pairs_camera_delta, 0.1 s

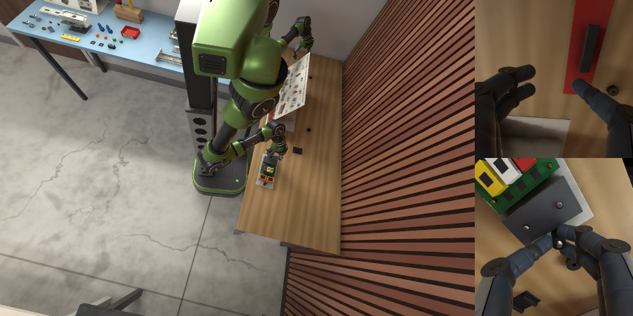R 208 -13 1151, -12 37 92, -70 -69 18, 5, tips 0 -9 144, 12 12 146, -12 13 146. L 450 -728 1429, -11 39 91, 97 25 1, 40, tips 0 29 145, 12 -28 146, -12 -28 146. Base. Camera 1069, 11 -39 -91

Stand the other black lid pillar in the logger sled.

R: position x=+0 y=+1 z=+1 rotation rx=+0.1 ry=-0.1 rz=+0.1 grip=+2 thumb thumb_x=+0 thumb_y=-1 thumb_z=+0 index index_x=+0 index_y=+1 index_z=+0 middle middle_x=+0 middle_y=+1 middle_z=+0 | L: position x=+0 y=+0 z=+0 thumb thumb_x=+0 thumb_y=+0 thumb_z=+0 index index_x=+0 index_y=+1 index_z=+1 middle middle_x=+0 middle_y=+1 middle_z=+1 | base forward=+0 left=+0 turn_left=+0.0
